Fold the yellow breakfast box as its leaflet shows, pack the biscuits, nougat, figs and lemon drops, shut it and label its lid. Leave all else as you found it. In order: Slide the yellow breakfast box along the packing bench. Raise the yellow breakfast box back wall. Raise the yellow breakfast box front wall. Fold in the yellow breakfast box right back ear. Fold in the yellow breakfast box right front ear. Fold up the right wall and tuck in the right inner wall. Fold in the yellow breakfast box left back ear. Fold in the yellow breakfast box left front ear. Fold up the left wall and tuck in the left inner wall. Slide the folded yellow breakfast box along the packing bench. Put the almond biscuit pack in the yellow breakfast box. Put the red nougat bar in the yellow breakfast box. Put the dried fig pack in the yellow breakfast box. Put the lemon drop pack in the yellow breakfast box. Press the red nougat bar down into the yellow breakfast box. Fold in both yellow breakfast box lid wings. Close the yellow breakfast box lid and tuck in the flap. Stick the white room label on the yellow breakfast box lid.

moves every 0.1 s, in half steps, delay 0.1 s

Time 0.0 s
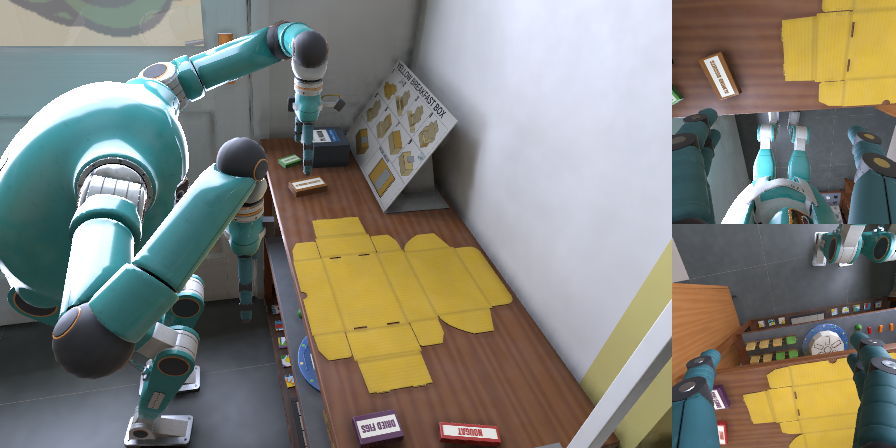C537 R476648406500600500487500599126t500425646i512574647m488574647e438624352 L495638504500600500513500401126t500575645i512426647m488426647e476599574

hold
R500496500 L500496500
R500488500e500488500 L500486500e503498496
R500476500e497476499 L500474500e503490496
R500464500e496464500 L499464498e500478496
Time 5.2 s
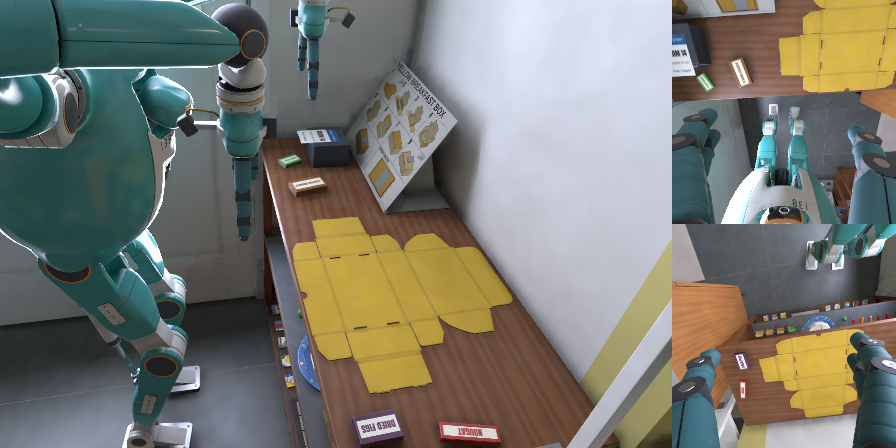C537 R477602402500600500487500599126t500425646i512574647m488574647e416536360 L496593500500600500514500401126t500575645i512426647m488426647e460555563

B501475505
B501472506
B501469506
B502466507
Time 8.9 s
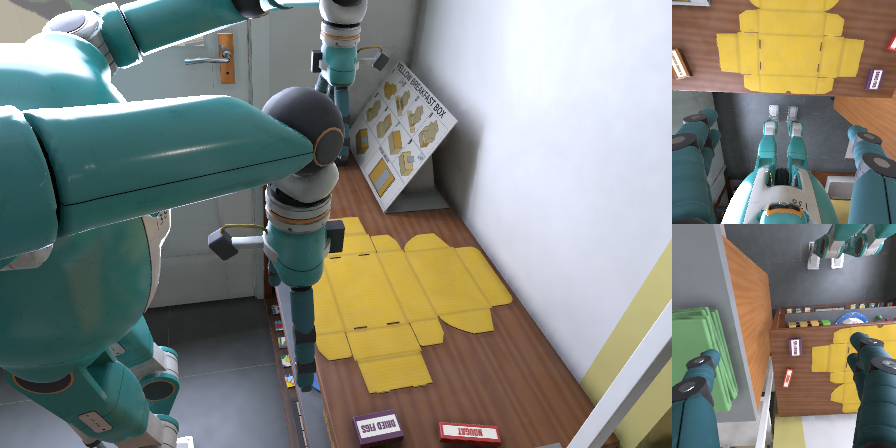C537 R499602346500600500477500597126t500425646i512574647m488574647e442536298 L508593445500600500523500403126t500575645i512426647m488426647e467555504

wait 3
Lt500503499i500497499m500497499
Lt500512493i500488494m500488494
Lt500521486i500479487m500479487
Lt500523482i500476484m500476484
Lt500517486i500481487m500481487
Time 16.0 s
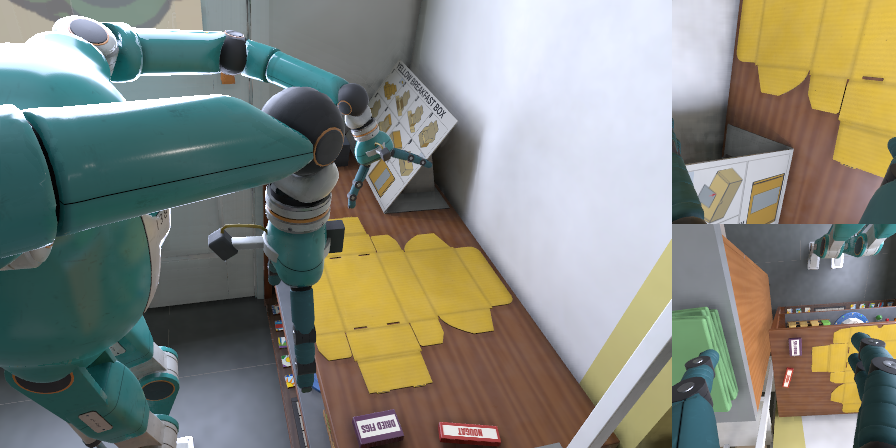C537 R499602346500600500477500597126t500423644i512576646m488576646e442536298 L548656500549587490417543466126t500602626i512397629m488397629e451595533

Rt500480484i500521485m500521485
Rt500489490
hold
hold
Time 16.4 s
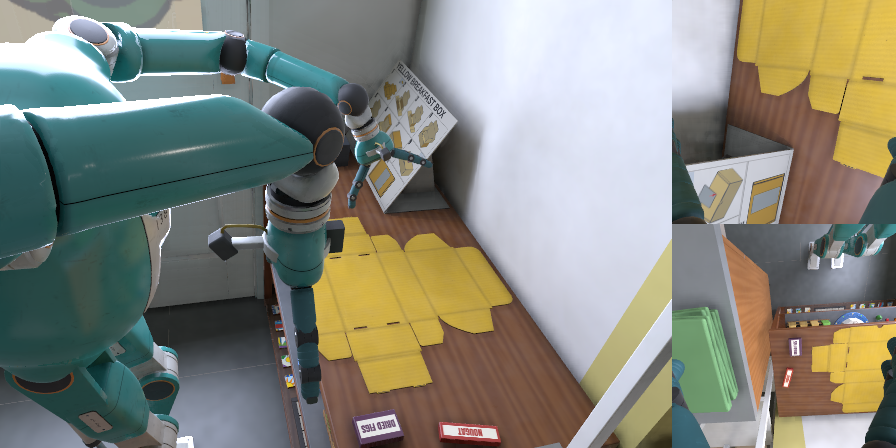C537 R499602346500600500477500597126t500399627i512600630m488600630e442536298 L548656500549587490417543466126t500602626i512397629m488397629e451595533

hold
R500502502502500500500
R502506511510500500500
R505510524524502502500e501520486
R510514542540506504500e501532478
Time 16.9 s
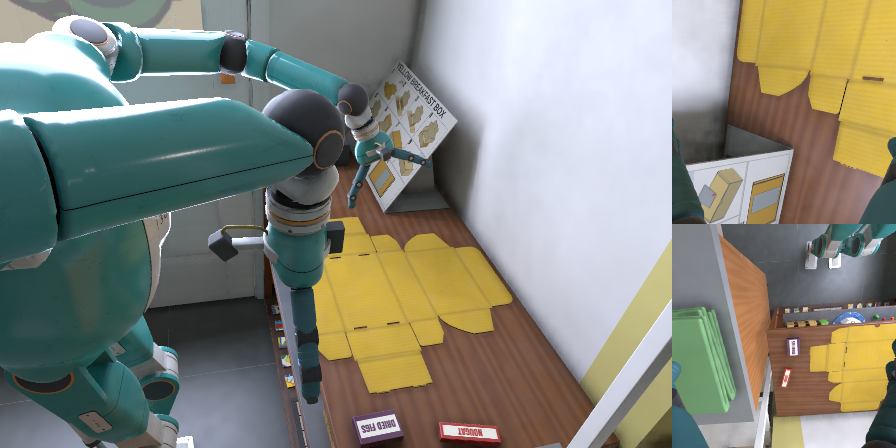C537 R499603347500600504477496597126t500398626i512601629m488601629e442537297 L548656500549587490417543466126t500602626i512397629m488397629e451595533

R516514560557508504500e506550468
R526508572571512503500e507568465
R538496579580518501500
R554488581586526502500e517592465
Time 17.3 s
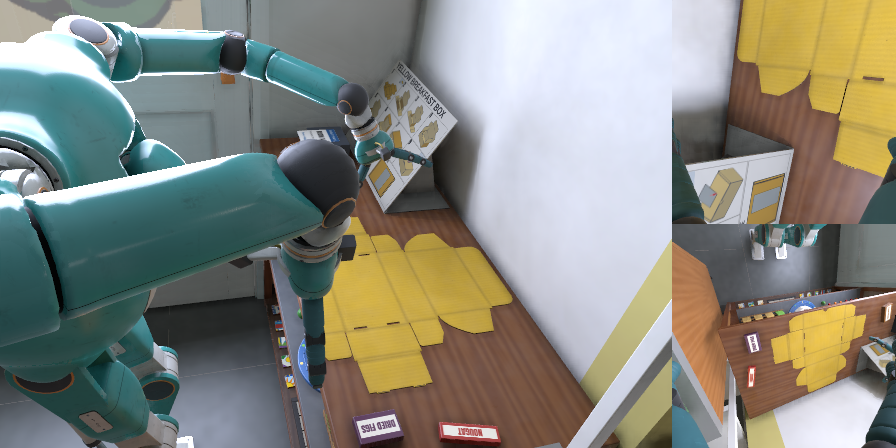C537 R502605360499590544484457589126t500398626i512601629m488601629e443547291 L548656500549587490417543466126t500602626i512397629m488397629e450594533

R573478573589532505500e523590475
R588474561587540507500e527600482
R598484546580546511500e529604493
R602502531568548517500e529600499
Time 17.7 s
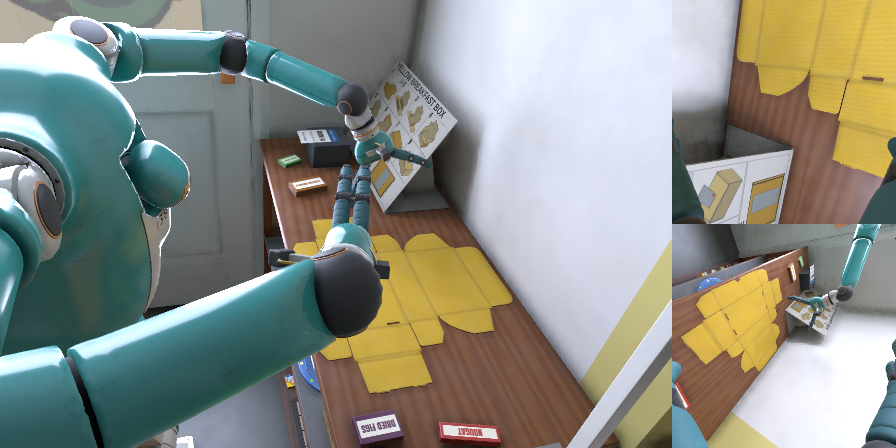C537 R518600377514545588503411545126t500398626i512601629m488601629e447568285 L548656500549587490417543466126t500602626i512397629m488397629e451595533

R598520522557548520500e533596510
R588542517547544526500e531588516
R572552517535538527500e528574519
R555556518522530526500e524560520
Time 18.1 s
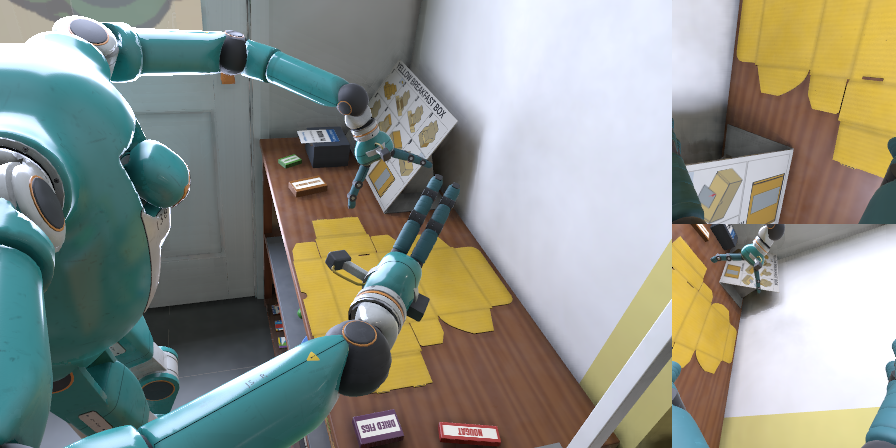C537 R540603382542509590525403498126t500398626i512601629m488601629e455589286 L548656500549587490417543466126t500602626i512397629m488397629e451595533

R539550516515522522500e520546519
R522534512509514514500e511528513 L500498500
R509522504504508507500
hold
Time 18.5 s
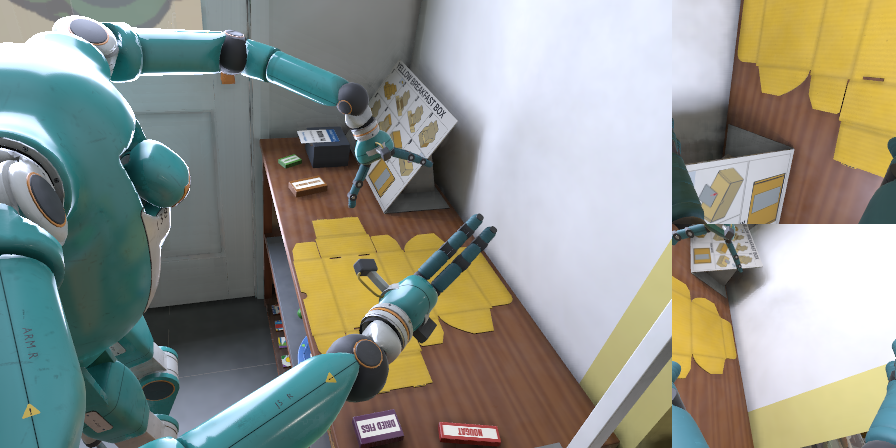C537 R549613385556505583539410480126t500398626i512601629m488601629e459599290 L548656500549587490417543466126t500602626i512397629m488397629e451595533

R500500500
hold
hold
R502500500500500502500
R510502500499504504500
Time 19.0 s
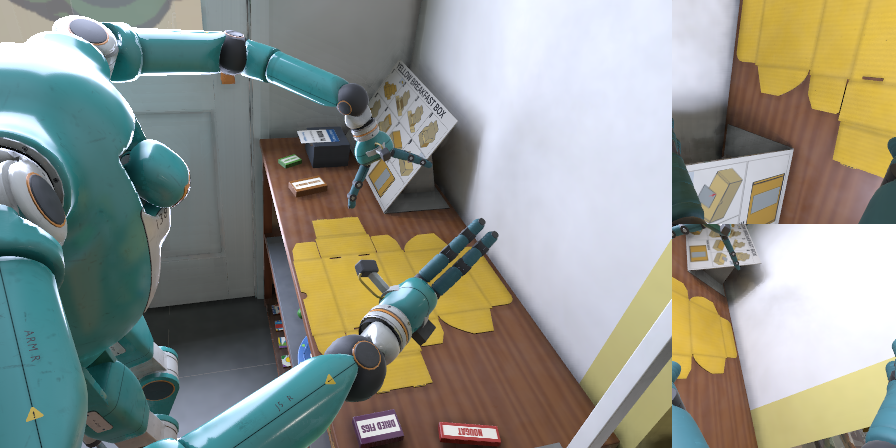C537 R549614385557505582539410479126t500398626i512601629m488601629e459600290 L548656500549587490417543466126t500602626i512397629m488397629e451595533

R529508499501512506500
R549516500503520511500
R565528502504526515500
R575540504501530523500
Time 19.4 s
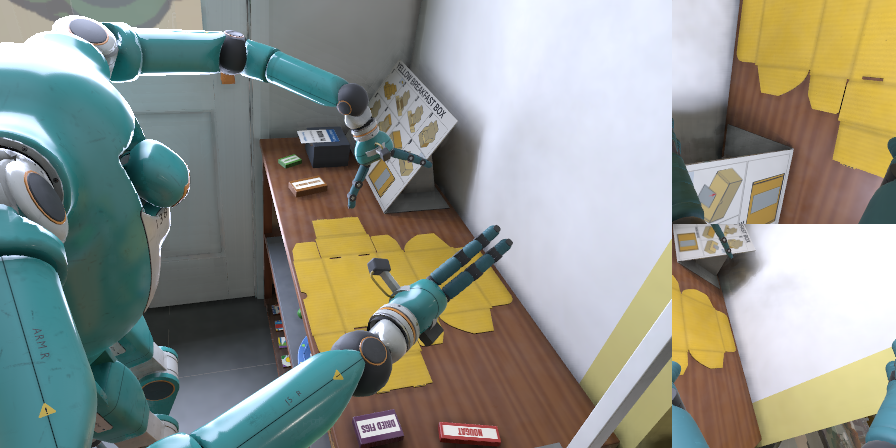C537 R556616385563508577542413474126t500398626i512601629m488601629e462601293 L548656500549587490417543466126t500602626i512397629m488397629e451595533

R578554509497532530500e551510543
R574566518491534535500e557512553
R559582529484530541500e561508560
R543584535479526544500e564498567
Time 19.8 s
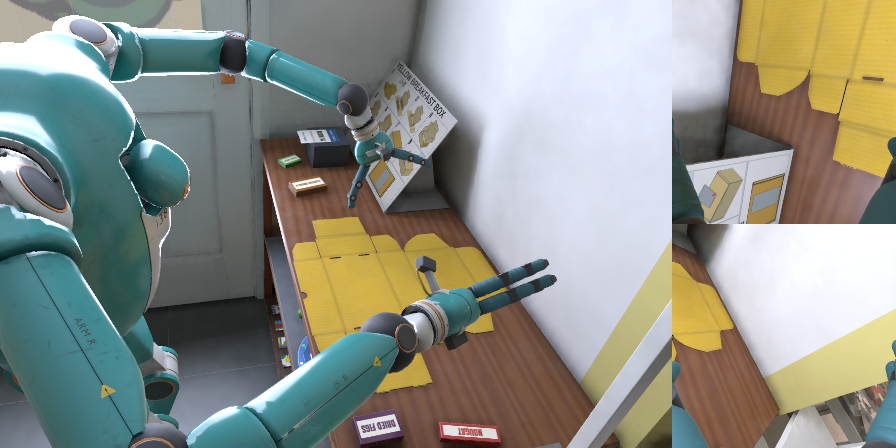C537 R573628387576524560552422465126t500398626i512601629m488601629e473604302 L548656500549587490417543466126t500602626i512397629m488397629e451595533

R523582543475520545500e561490572
R506572545470516546500
R488562542467510543500
R477550536468506539500e545472569
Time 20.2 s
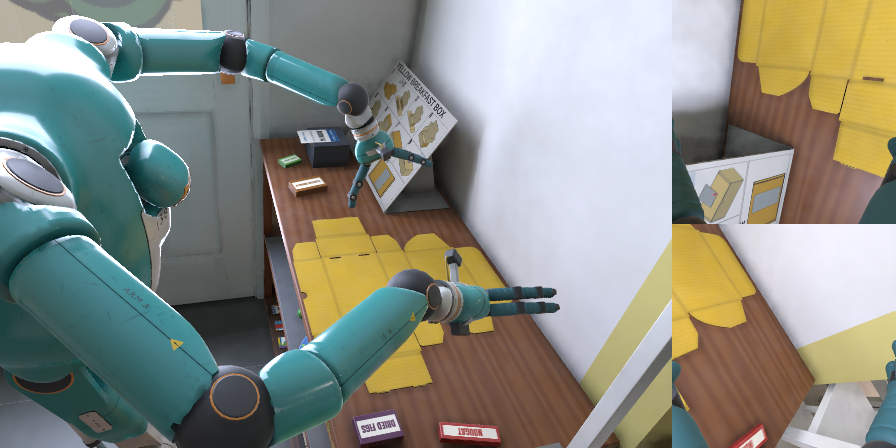C537 R579646395570558541571437467126t500398626i512601629m488601629e487602318 L548656500549587490417543466126t500602626i512397629m488397629e450595533

R472534530469502536500e539468561
R474518522474500529500e530472553
R478512515480500522500e521478540
R486502509487500513500e512484526
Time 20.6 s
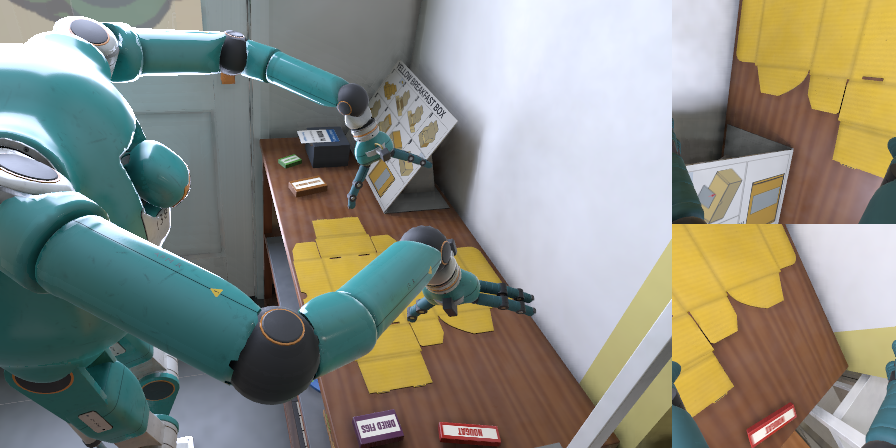C537 R573656402552582524585452478126t500398626i512601629m488601629e495596331 L548657500549587490416543466126t500602626i512397629m488397629e451595533

R491504504e505494514
R498502500498500501500
hold
hold
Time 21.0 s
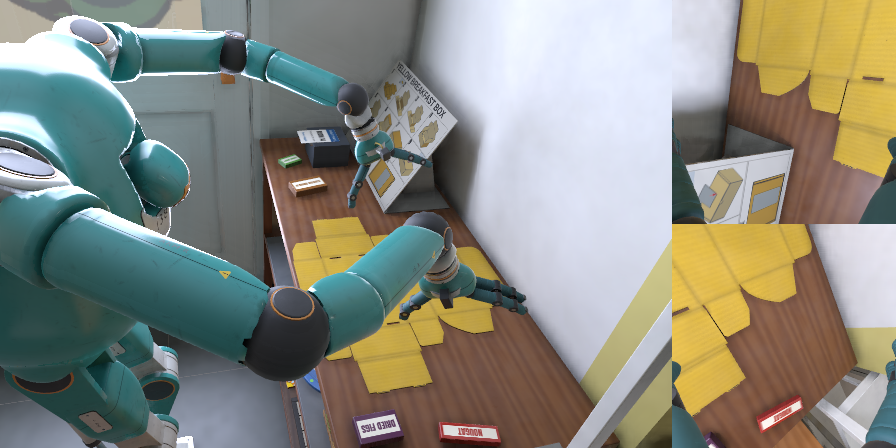C537 R571656402547586518588456481126t500398626i512601629m488601629e497594334 L548656500549587490417543466126t500602626i512397629m488397629e451595533

hold
R500508502t500508508i500490506m500490506 L498510500t500491507i500510505m500510505
R498518501t500512510i500487508m500487508 L498520500t500488510i500514508m500514508
R497526503t500512510i500487508m500487508 L500526500t500488510
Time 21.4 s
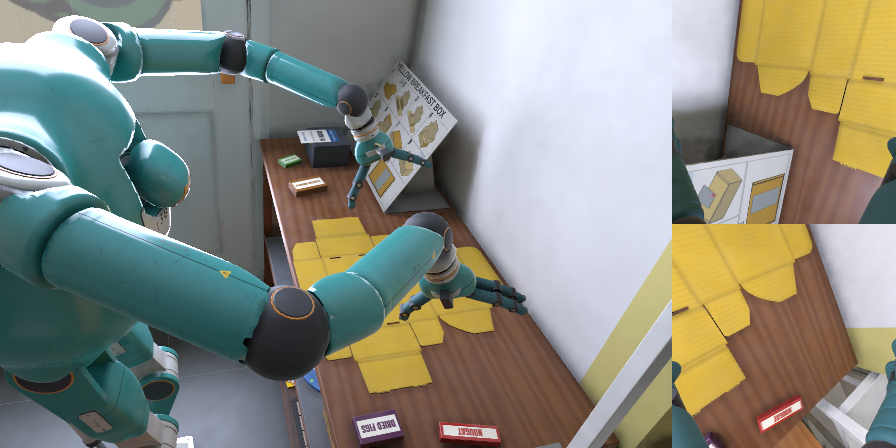C537 R571657403547586518588456481126t500399627i512600630m488600630e497595335 L548657500549587490417543466126t500601627i512399630m488399630e450595533

R501524504t500514510i500488508m500488508 L500524500t500487510i500511507m500511507
R501526504t500512508i500488508m500488508 L500526500t500487509i500512509m500512509
R500524502t500512508i500489508m500489508 L500526500t500486509i500511508m500511508
R497524503t500511506i500488506m500488506 L499524498t500487506i500513507m500513507
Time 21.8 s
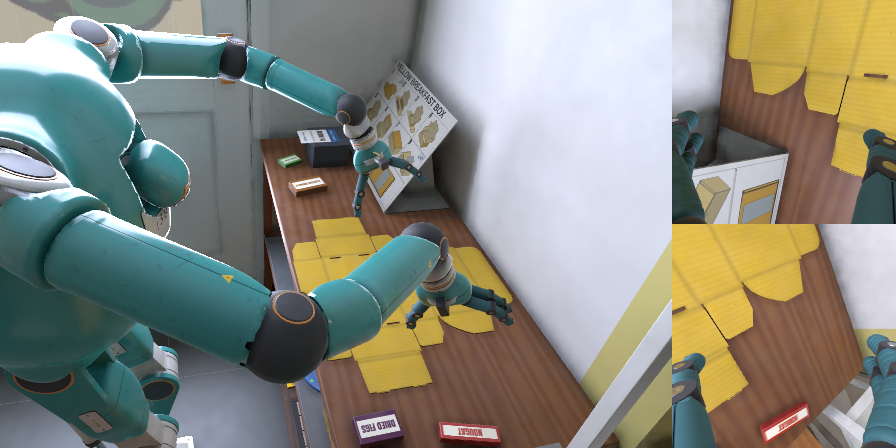C537 R571663403547587518588457481126t500416640i512584640m488584640e497598336 L548663500549587490417543466126t500585640i512414640m488414640e451598532

R499524504t500509504i500487504m500488504 L499524498t500489503i500515504m500515504
R500524502t500509502i500487502m500487502 L500524500t500492501i500514502m500514502
R500524500i500488500m500488500 L500524502500498498500i500511501m500511501
R500526502t500504500i500488500m500488500 L500522502t500499500i500512500m500512500
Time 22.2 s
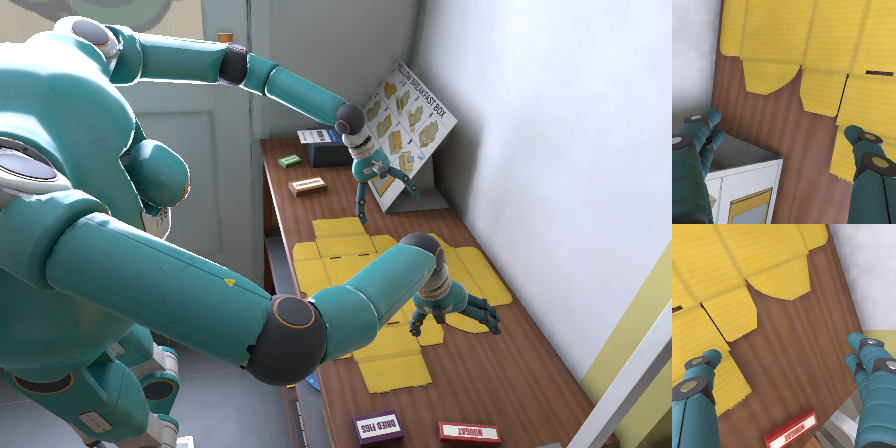C537 R570668404547587518588457481124t500428646i512569647m488569647e496601337 L547668499549587490416543466121t500570646i512432647m488432647e451601531

R499526504t500505500i500489500m500489500 L500524502t500498500i500512500m500512500
R500524502t500509499i500488500m500488500 L500526502t500491500i500511500m500511500
R501522502t500510499i500488500m500488500 L498524500t500490500i500511500m500511500
R501514502t500509499i500488500m500488500 L498514500t500490500i500512500m500512500
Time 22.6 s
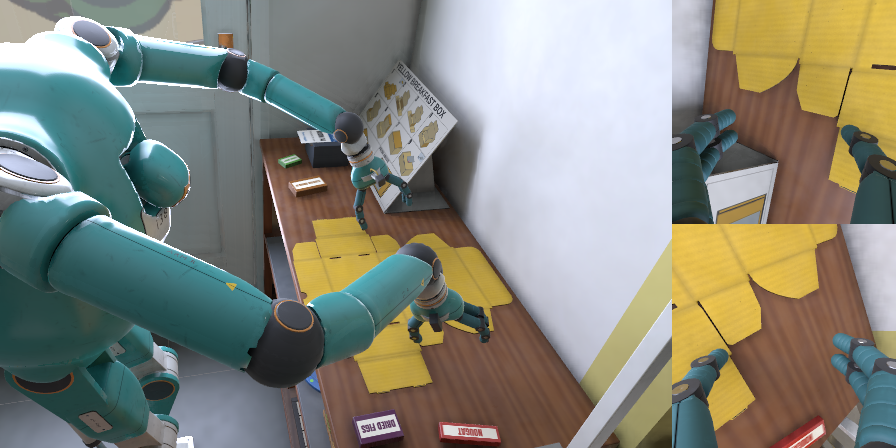C537 R570673404547587518588456481103t500435646i512555647m488555647e496604339 L547674500549586491417544465104t500566646i512445647m488445647e450604530

R500506500t500509500i500488500m500488500 Lt500491499i500512500m500512500
Rt500509500i500488500m500488500 Lt500491500i500512500m500512500
Rt500510500i500489500m500489500 Lt500491500i500511500m500511500
Rt500510500i500495500m500495500 Lt500490500i500505500m500505500
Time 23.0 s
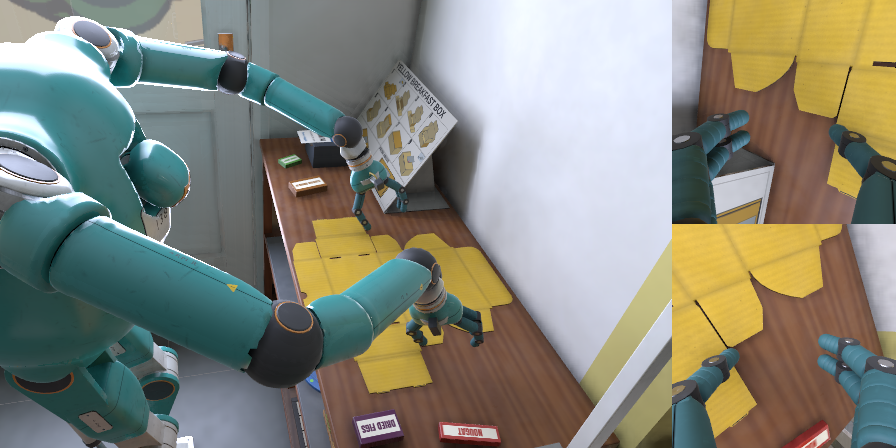C537 R570675405547586518588456481077t500447645i512540647m488541647e496605339 L547675500550586491417544465078t500554646i512459647m488459647e450605529

Rt500510500i500496500m500495500 Lt500490500i500505500m500505500
Rt500510500 Lt500490500
Rt500506500i500499500m500499500 Lt500490500
Rt500506499i500494499m500494499 Lt500497499i500504499m500504499
